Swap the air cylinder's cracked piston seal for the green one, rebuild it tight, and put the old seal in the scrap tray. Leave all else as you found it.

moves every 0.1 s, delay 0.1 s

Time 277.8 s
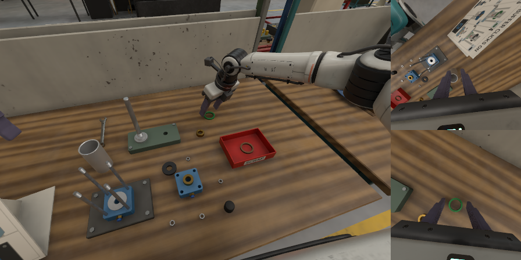C547 R512622381479594525580502561067e580541311 L409561297501600501402500519030e372523239

R500513501
R500509500
R500504500
hold
hold
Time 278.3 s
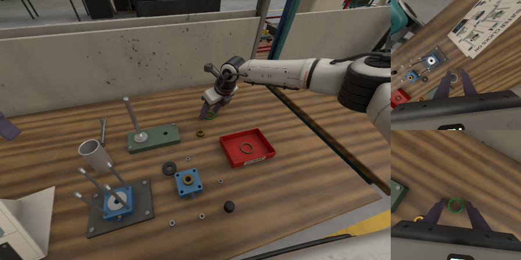C547 R512627381479594525580502561067e579543311 L409561297501600501402500519030e372523239

R500500500500500500460
R500500500500500500460
R500500500500500500460
hold
hold
R500500500500500500476
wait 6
R500492500
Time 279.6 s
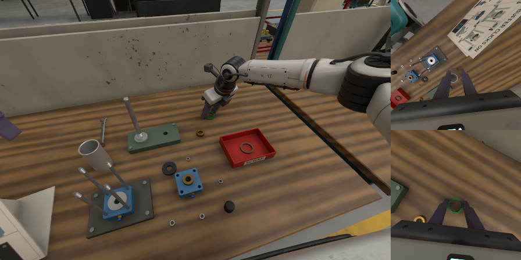C547 R512627381479594525580502561048e579543311 L409561297501600501402500519030e372523239

R500481499
R496465497
R490451494
R479446489500499500500
R468448483500497500500
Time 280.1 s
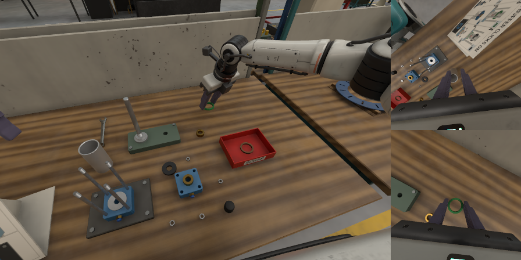C547 R509609380479594526580501561048e580536310 L409561297501600501402500519030e371523239

R462450479
R460451477499497500500e478472500
R459452476499496500500
R457454476500496500500
R455456476500497500500
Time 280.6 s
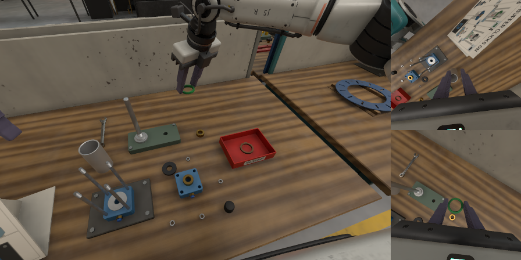C547 R487582367477594524576501566048e571522310 L409561297501600501402500519030e371523239

R453458476500497500500
R450466473500496500500
R448477471500496500500
R448490471500496500500
R452499473500496501500
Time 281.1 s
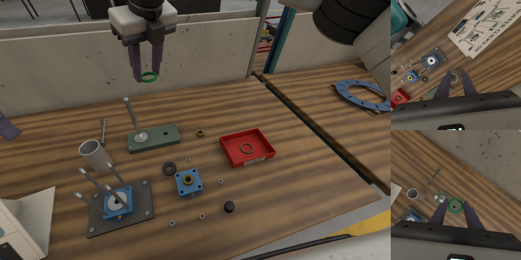C547 R460564352476595522571501571048e549512307 L409561297501600501402500519030e372523239

R464506479501497501500
R477513486
R489525493
R497537498
R502544501
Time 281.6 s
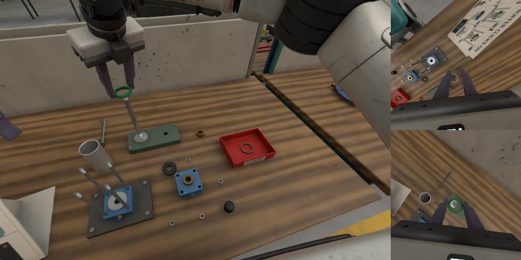C547 R446572343475594522568501573048e536514305 L409561297501600501402500519030e372523239

R503547500
R503549499
R502549500
R500548501e498519503
R499545500
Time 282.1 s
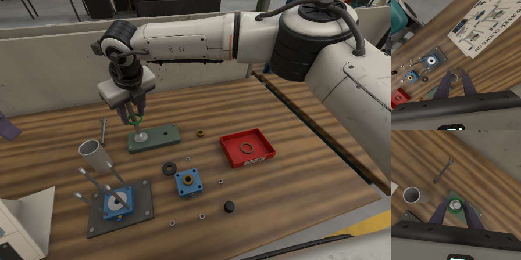C547 R447599343475594522568501573048e539526309 L409561297501600501402500519030e371523239

R499535500
R499524500
R499514500500499500500
R500507500
hold
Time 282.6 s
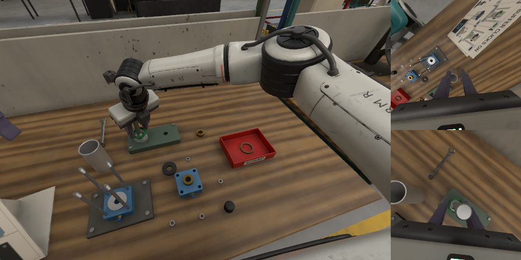C547 R446614343475594522568501574048e537533309 L409561297501600501402500519030e372523239

hold
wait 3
R499502501
R498504501
R498506500
R499505500
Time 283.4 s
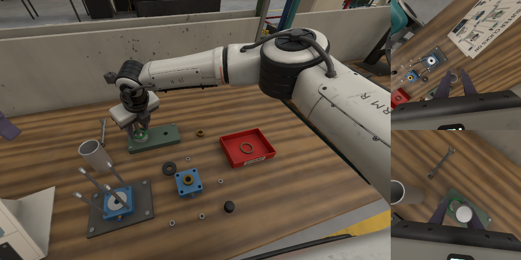C547 R446615344475594522568501574048e536534309 L409561297501600501402500519030e372523239

R500504500
R500503500
R500502500
hold
hold
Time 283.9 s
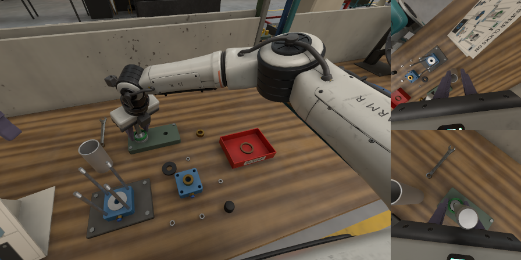C547 R446617344475594522568501574048e536536309 L409561297501600501402500519030e372523239

R500502500
R500504500
R500504500
R500504500
hold
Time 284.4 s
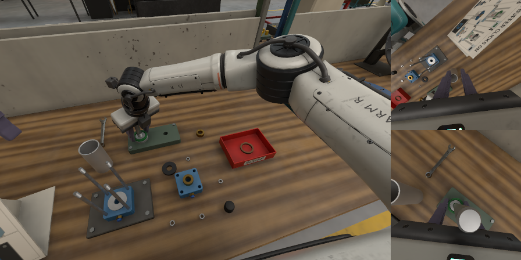C547 R446618344475594522568501573048e536536309 L409561297501600501402500519030e372523239

hold
hold
R500501500500500500518
hold
hold
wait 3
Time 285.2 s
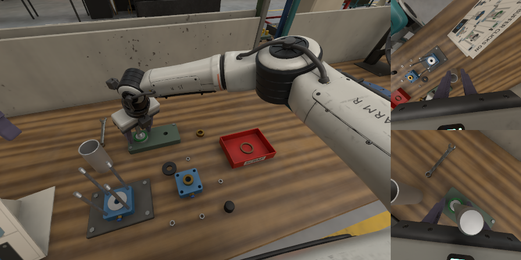C547 R446619344475594522568501574066e536537309 L409561297501600501402500519030e372523239

R500497499
R502492498
R505484496
R507475494
R508470492
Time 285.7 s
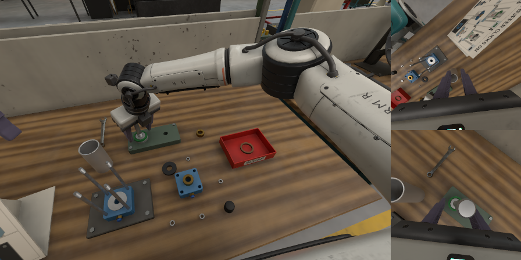C547 R447614342475594522568501574066e537534310 L409561297501600501402500519030e372523239

R509472491
R513479487499500500505
R519489481
R527500475
R534512469500500499500
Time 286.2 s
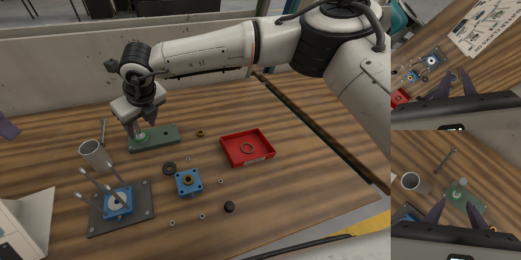C547 R455603334474594522568502573066e547525311 L409561297501600501402501519030e372523239

R536523466500500499505
R535532466500500499497
R529533471499500500500e517506501
R520527480e510507501
R511518489
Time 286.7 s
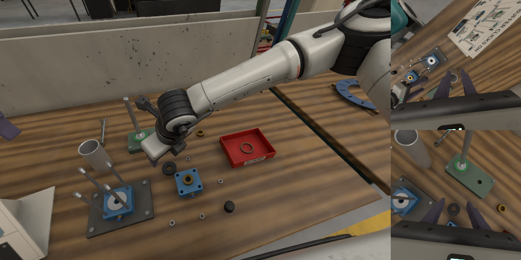C547 R473617318474594522568501573068e561525312 L409561297501600501402500519030e371523239

R504510495
R501504499
R500501500
hold
hold
R499506499
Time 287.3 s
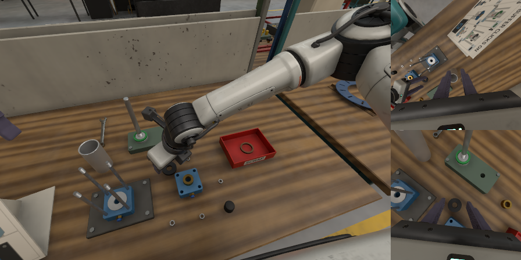C547 R475621316475594522568501573068e562527312 L409561297501600501402500519030e372523239

R499511499
R500513499
R499512499
R499509499
R500504500
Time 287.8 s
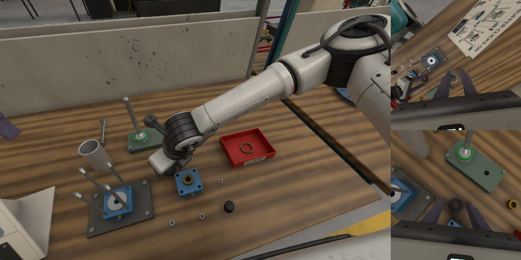C547 R474626315475594521568502573068e561531313 L409561297501600501402500519030e371523239

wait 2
R500500500500500500460
R500500500500500500460
R500500500500500500460
hold
R500500500500500500470
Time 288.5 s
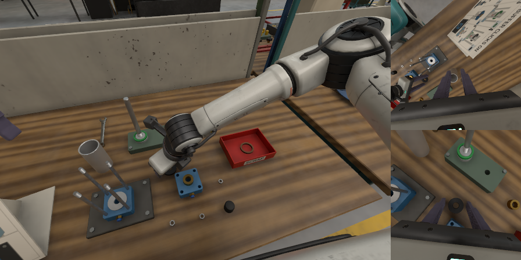C547 R475627315475594522568502573055e561532313 L409561297501600501402500519030e372523239

hold
hold
hold
R500492500
R500482500
R500466500
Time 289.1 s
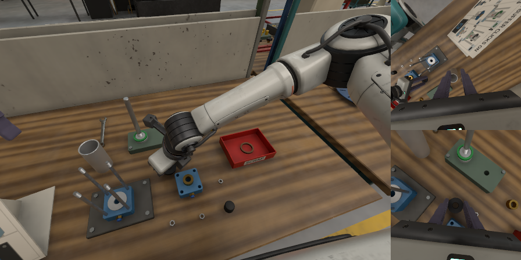C547 R475624315475594522568501573047e561531313 L409561297501600501402500519030e372523239

R499453500e506470494
R495444505
R490441511
R482443520
R473447526
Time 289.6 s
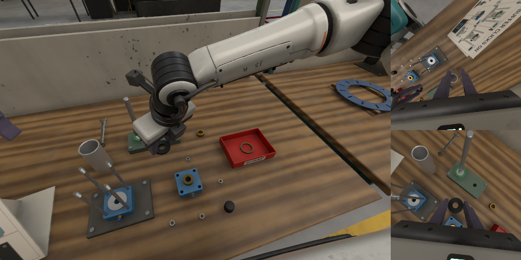C547 R471597319475594521568502573047e564517310 L409561297501600501402500519030e371523239

R467451531
R465454534
R465460536
R466467537
R473486530
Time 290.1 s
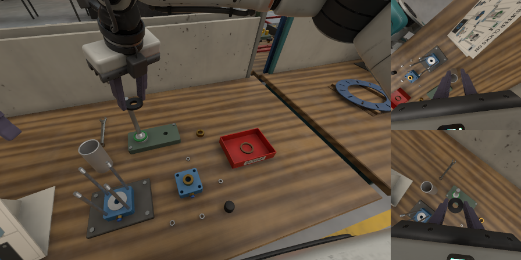C547 R453572336475595520568502574047e548511307 L409561297501600501402500519030e372523239

R481503521
R490508512
R497505504
hold
R501501500
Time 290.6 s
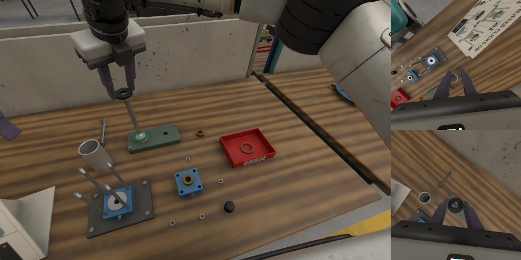C547 R446572344475594521568501574047e536514305 L409561297501600501402500519030e372523239

hold
hold
hold
R500502500
R500505500
R500507499
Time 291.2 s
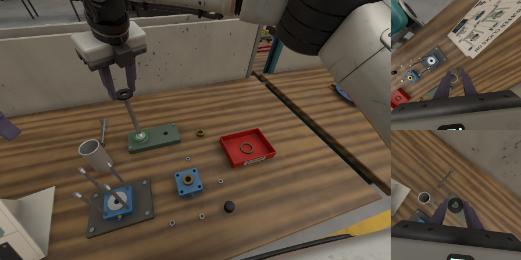C547 R446573344475594522568501573047e537514305 L409561297501600501402500519030e372523239

R500506499
R500505500
R500504500
hold
hold
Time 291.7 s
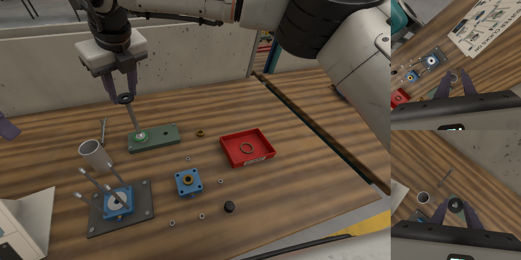C547 R446576343475594521568502573047e537516306 L409561297501600501402500519030e372523239

R501500500
hold
R500501500
R500506500
R500513499
R500525499
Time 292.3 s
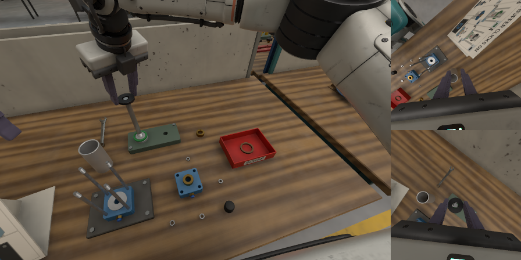C547 R446577344475594522568501573047e537516306 L409561297501600501402500519030e372523239

R500536500
R500542501
R500544501
R500545500e497518503
R499544499
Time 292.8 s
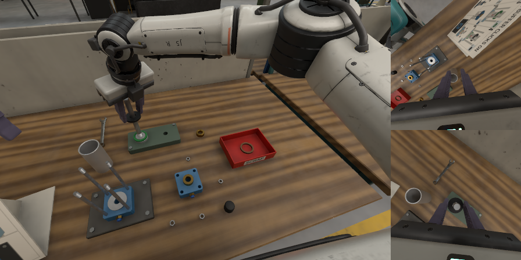C547 R446597344475594521568502573047e538525308 L409561297501600501402500519030e372523239

R500536498
R500527499
R500516500
R500509500
R500504500
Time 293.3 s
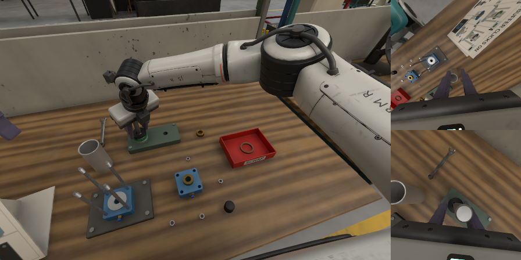C547 R446614343475594522568502573047e536533309 L409561297501600501402500519030e372523239

R500504500
R500503500
R500502500
hold
hold
